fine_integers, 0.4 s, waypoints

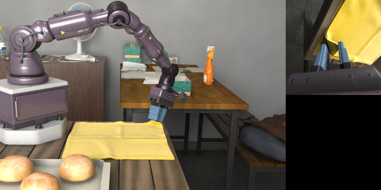R 255 355 35, -1 -38 -93, 0 -93 38, 23. Camera 1025 -605 417, -64 73 -24, 75 66 3
25513,35545,3509,27559,0,-178,2335

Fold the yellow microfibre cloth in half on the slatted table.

25041,35253,8266,29298,3838,-267,2614
